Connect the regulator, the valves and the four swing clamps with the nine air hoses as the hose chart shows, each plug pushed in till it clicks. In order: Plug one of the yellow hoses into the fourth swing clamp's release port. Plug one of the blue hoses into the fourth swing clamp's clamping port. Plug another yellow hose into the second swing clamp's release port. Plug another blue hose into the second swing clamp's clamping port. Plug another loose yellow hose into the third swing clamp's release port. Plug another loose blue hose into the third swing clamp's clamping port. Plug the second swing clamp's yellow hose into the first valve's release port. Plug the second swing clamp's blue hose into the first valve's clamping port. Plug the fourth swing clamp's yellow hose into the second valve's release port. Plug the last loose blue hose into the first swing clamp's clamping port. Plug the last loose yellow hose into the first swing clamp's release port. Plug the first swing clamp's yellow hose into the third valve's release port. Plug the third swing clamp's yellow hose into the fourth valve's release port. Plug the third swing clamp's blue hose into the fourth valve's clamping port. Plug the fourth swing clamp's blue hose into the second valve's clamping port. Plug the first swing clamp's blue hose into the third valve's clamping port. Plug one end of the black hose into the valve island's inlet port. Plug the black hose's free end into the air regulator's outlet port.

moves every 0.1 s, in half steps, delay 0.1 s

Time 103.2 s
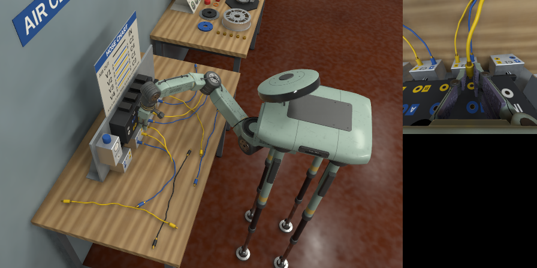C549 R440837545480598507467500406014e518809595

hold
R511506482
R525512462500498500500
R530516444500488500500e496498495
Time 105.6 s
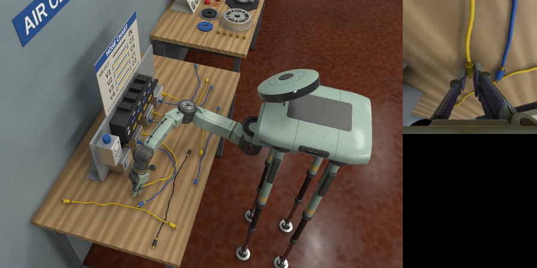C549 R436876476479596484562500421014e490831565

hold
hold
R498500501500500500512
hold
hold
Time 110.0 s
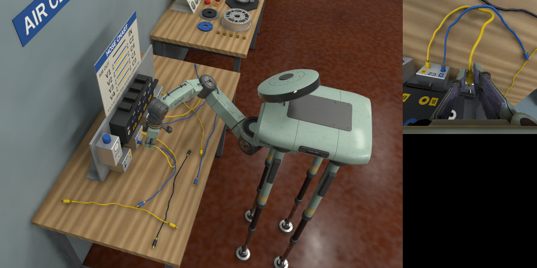C549 R450840522479598500499500400014e512810590

R501462595500534500500e545484533
R484488581500524500500
R468512558502514499500
R470520532
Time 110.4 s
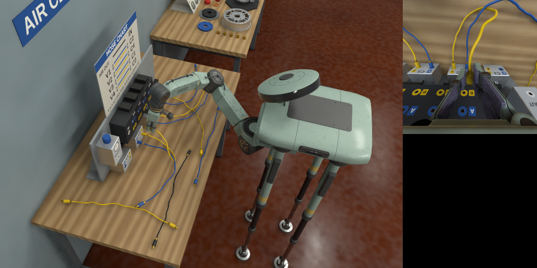C549 R450834540479598504478499403014e521807597

R479516516
R488508508
R494504502
hold
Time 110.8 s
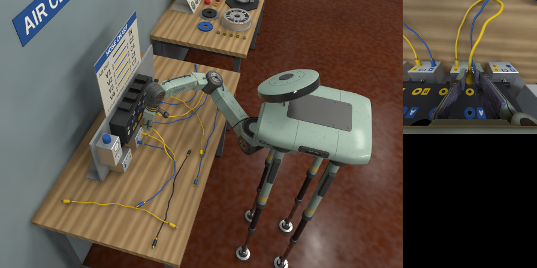C549 R445837544480598505476500403014e520810597

hold
R500500500
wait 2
R493500501
R484500503
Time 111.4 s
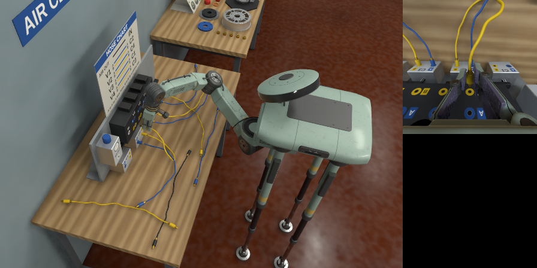C549 R445837544480598505476500403014e520810597

R480500504
R481500503
R484500503
R487500503
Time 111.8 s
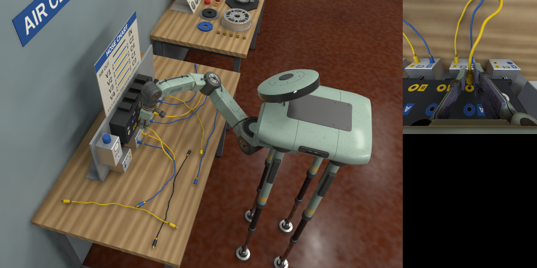C549 R441837545480598505476500403014e518810596

R486500505e499494496
R484498503
R484498503
R481500503500500503500
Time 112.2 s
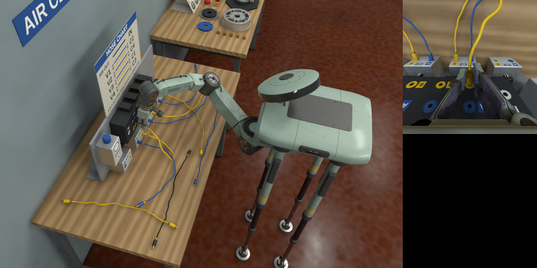C549 R439837546481598505476500403014e517810594

R481500503
R480500504
hold
R489500502
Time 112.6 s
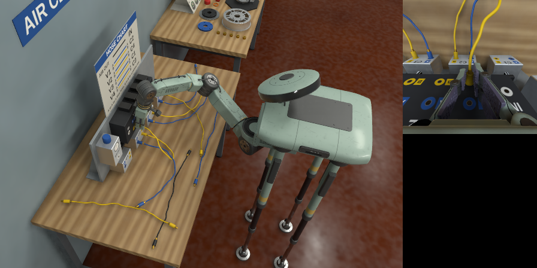C549 R436837546481598505476500403014e516810593

hold
hold
R496500501
R500500500
R502500499
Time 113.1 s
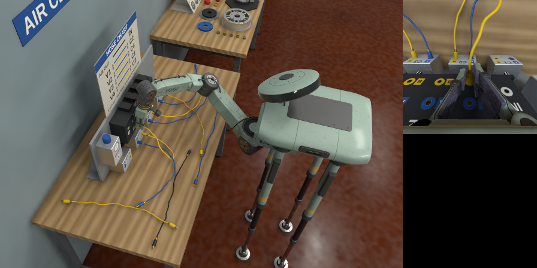C549 R436837546481598505476500403014e516810593

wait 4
R502498499
hold
hold
R502498499500500500512
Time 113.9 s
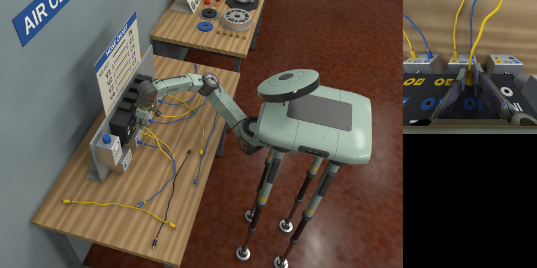C549 R436837546480598505476500403014e516810594

hold
hold
hold
R500500500
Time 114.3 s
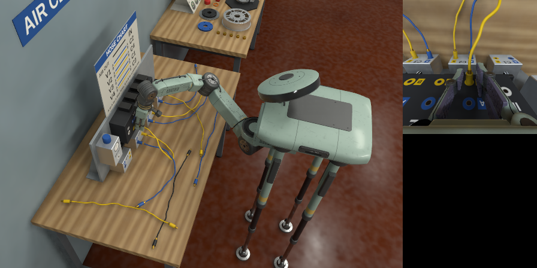C549 R437837546480598505476500403027e516810594

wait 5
R498502501
hold
hold
hold
R510478496500500500496
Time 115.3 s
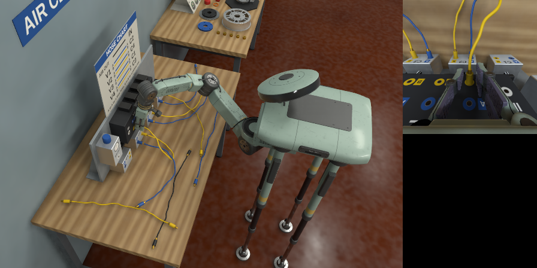C549 R436837546480598505476500403027e516810594

R523458493
R544452477e519468497
R559462458500496500500
R557484434500486500500
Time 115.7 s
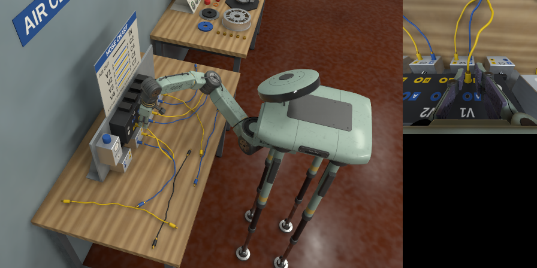C549 R443830542479598505476500403023e518806593

R542510418500478500500
R521532406499472498500e469508474
R505542405500470497500e460514466
R497548406499468498500e456520462
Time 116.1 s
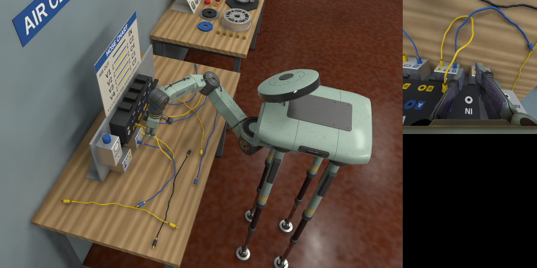C549 R450832524479598502493500400023e516805591

R496548408500468500500e457522460
R495548406500468500500e456524456
R495548406500470500500e456524453
R495550406498468501500e459526451
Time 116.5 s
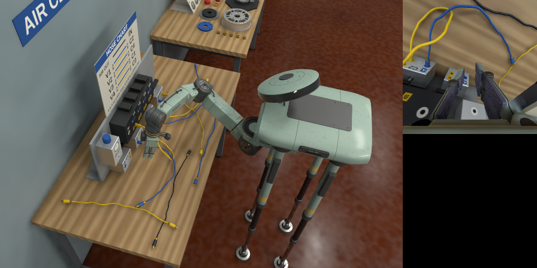C549 R449843504480598497517501402023e506810581

R496550408497468500500e461528449
R494548409497470500500e462528445
R496548408498468501500e464526441
R496548410500470500500e468528440
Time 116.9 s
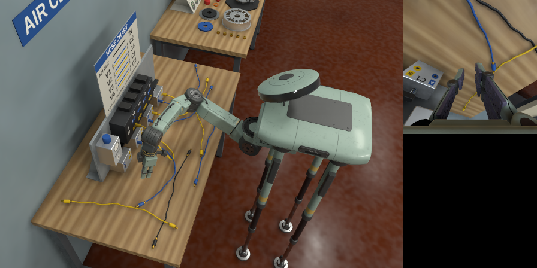C549 R448854484481598492539500408023e497815570

R496546413500472500500e471526437
R496540426498480501500
R497530442498488501500
R497518463
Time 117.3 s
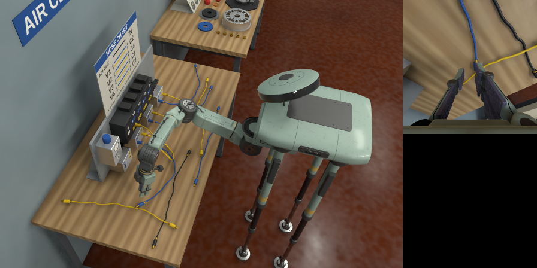C549 R447863466483598489555500417023e491821556

R499512477498498501500
R499506490
R500502494
hold
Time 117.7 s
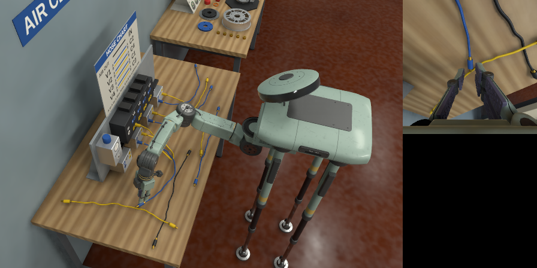C549 R446865462483598488557500418023e489823552

hold
hold
R505514503500498500500
R509530508500494500500
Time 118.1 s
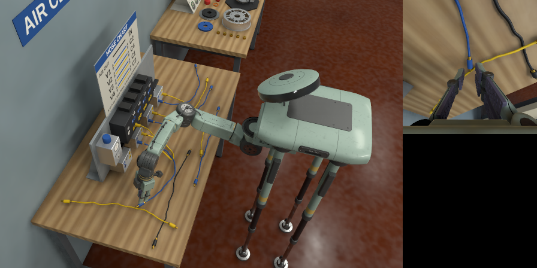C549 R446865462483598488557500418023e489823552

R511538509500492500500e500514518
R511540509500492500500
R507538505
R501536502500498500500
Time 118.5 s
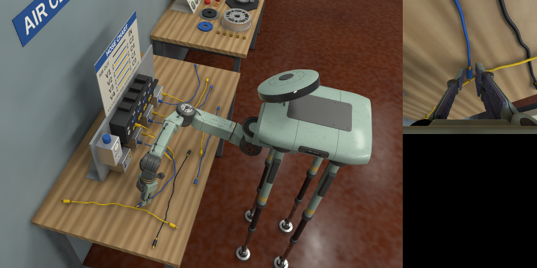C549 R449874463483598487561500421023e489826555

R495524497
R491510492
R492502494
hold
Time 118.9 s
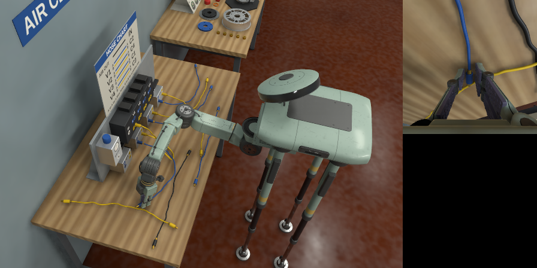C549 R448878462483598487561500421023e488829555

hold
R500502500
R500502500500500500477
hold
hold
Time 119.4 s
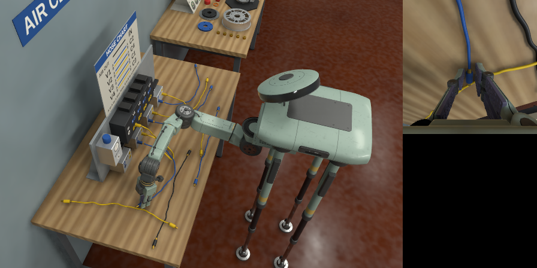C549 R447878462484598487561500421022e488829555

hold
hold
hold
hold
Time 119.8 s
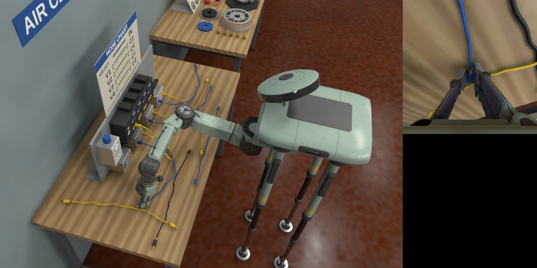C549 R447878462483598487561500421015e488829555

hold
hold
hold
R501478504
R501452513500502500500e508472509
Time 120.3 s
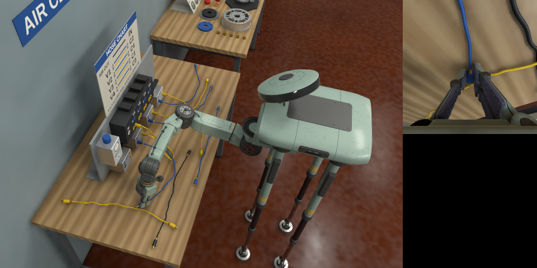C549 R447878462483598487561500421014e488829555

R503428527500508500500e513458515
R504418544500516500500e517456525
R503422564500524500500e523458541
R505430578502528499500e529460551
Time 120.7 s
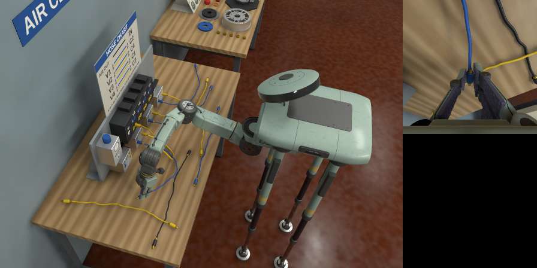C549 R448867466483598488558500419014e491822558

R506436588502530499500e533464556
R507440590500530500500e535468557
R506444591500532500500e536468553
R506444591502532499500e539470551
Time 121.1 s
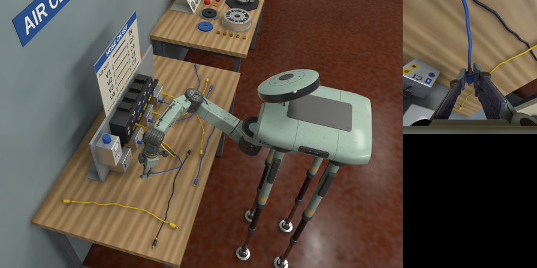C549 R449850486480598492537500407014e498814571

R507442593502532499500e542470548
R507442593502532499500e544472547
R505442594502532499500e544472544
R507444593502532499500e544472538
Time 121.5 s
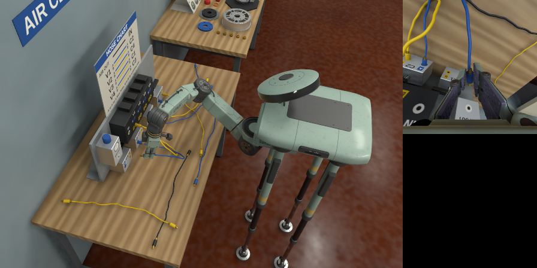C549 R451838506479598497514500401014e507808582

R506444591500530500500e545474535
R504444592500530500500e543476531
R495452595502530499500e539480527
R486468590502528499500e531488520
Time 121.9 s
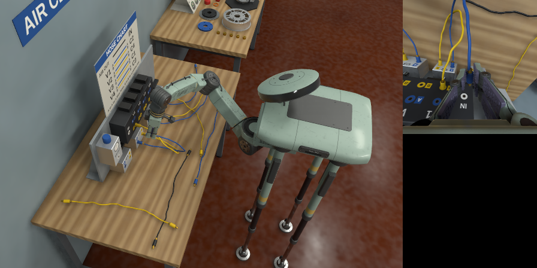C549 R453825526479598501491499400014e517803590

R473492575502520499500
R466512552501510502500
R468518528
R479516513
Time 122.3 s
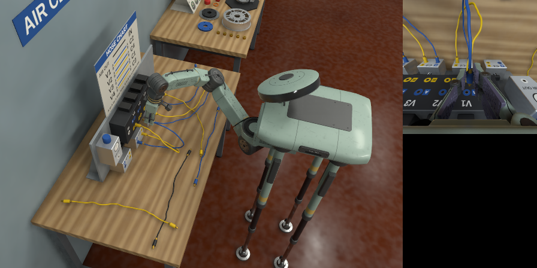C549 R449822541480598504477499403014e521802593

R488510505
R494504502
hold
R500500500
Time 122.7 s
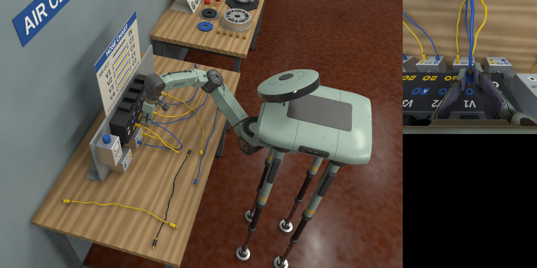C549 R445825544479598505476500403014e520804594

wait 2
R491500502
R481500503502502499500
R479500503
R481500503500500500500
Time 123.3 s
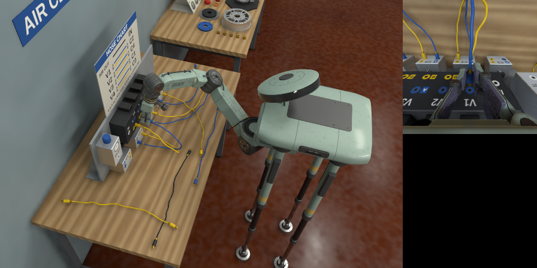C549 R443825544480598505476500403014e519804593

R486500505
R486500505
R486500502
R484500503
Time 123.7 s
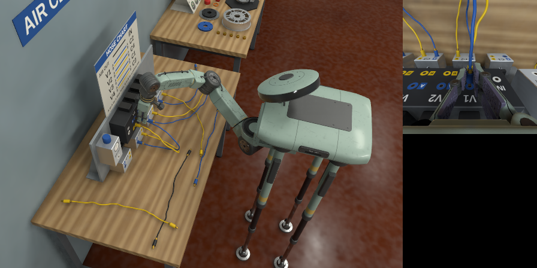C549 R440825545480598505476500403014e517805591

R484500503e498494494
R483500505
R483500505
R481500503
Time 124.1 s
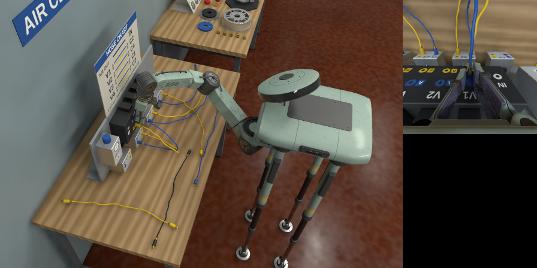C549 R437825546481598505476500403014e516804589

R483502505
R487502503
hold
hold
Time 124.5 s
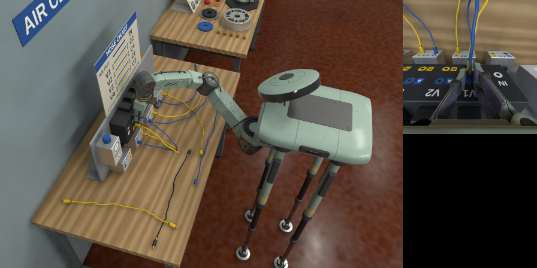C549 R436825546481598505476500403014e515804588

R496502501
R500502500
R503500500
hold
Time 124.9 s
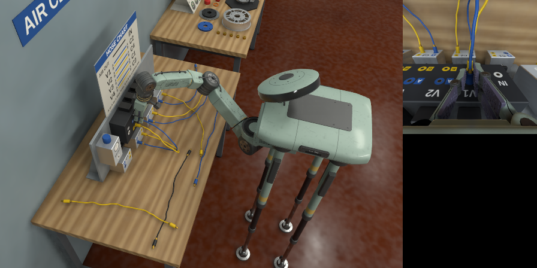C549 R436825546480598505476500403014e515804589

hold
hold
R502500499500500500512
hold
hold
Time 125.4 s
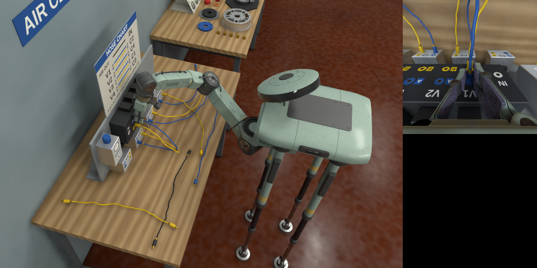C549 R436825546479598505476500403018e516804589

hold
hold
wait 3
R510478499500500500494
R526460496
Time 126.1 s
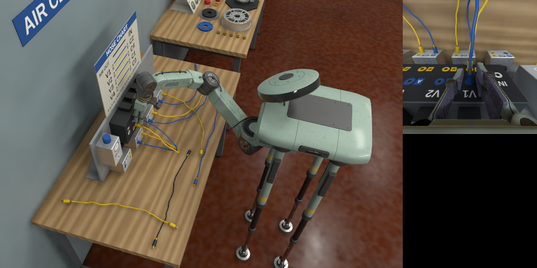C549 R436825546479598505476500403027e516804589

R555462496500496500500
R578476498500490500500e546486534
R578490501500480500500
R569500500500470497500
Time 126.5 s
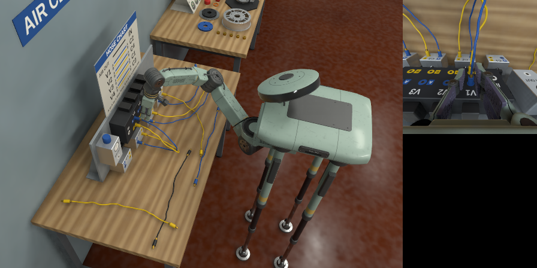C549 R445818545479598505478500402021e522801593

R561508500500462497500
R557512501500462497500
R554514501500462497500
R552516499499462498500e522526531
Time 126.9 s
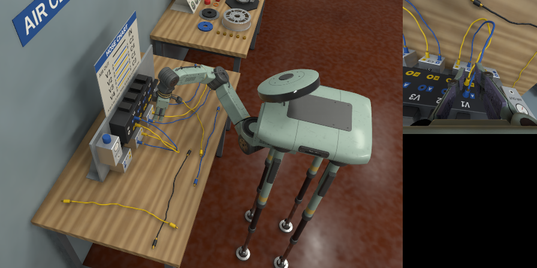C549 R461819545478598500504501400021e528805601

R551522500499462498500e538512531
R550524499500462497500e539510529
R548528500500462497500e525526529
R545532500499462498500e527526527
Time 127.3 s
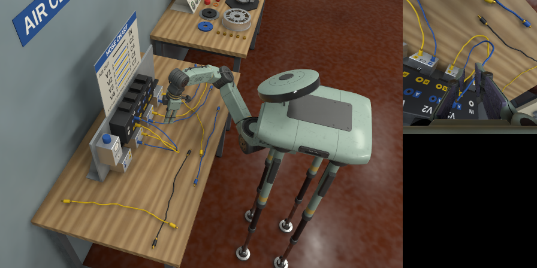C549 R472823545480598494532501405021e535809607

R543536500499462498500e534520526
R543536500500462500500e528524523
R540538500500462500500e530522522
R535540501500462497500e533514519
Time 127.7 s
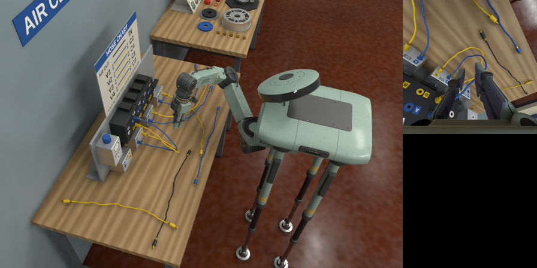C549 R481830544482598488557501418021e541815613

R537538499500464497500e537508518
R537540499499464498500e531518518
R535540501499462498500e517534517
R534540499500462500500e519530515
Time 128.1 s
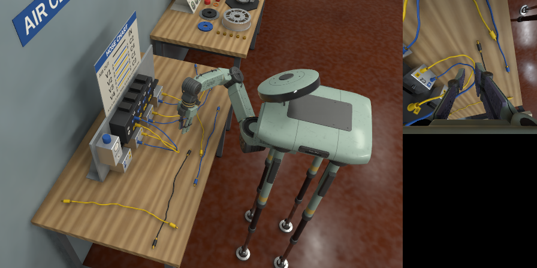C549 R489838544486598485576501435021e549818617

R537542499500462500500e526524514
R537540499500464500500e520530514
R535540501499464498500e509538511
R534542502500462497500e515530511
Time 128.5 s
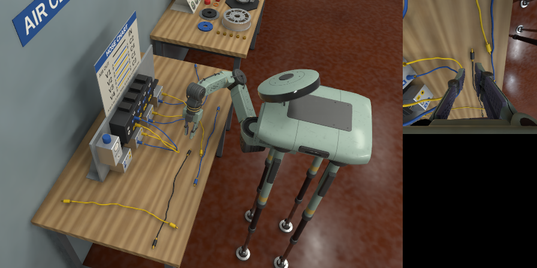C549 R497848544491598481592501462021e553825621

R535542501502464499500e525518510
R537542499500464500500e522526510
R540544500500468500500
R538544501500474500500
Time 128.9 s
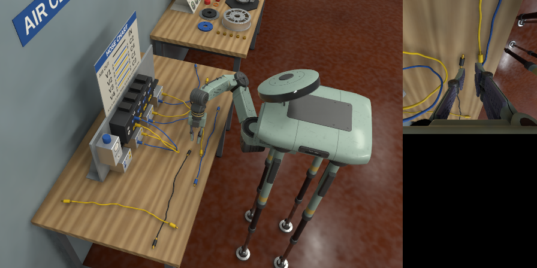C549 R505857544497598479599500488021e558831623

R530534500500486500500
R518520500
R511512501502498499500
R506506500
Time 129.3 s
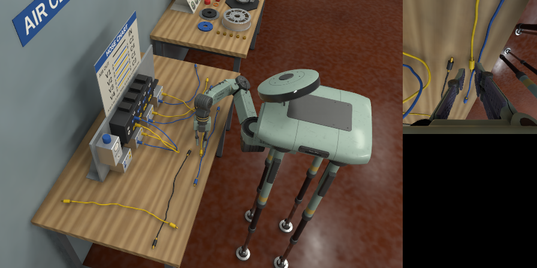C549 R511864544499598479600501500021e561839624

R503504500
hold
R500500500
hold
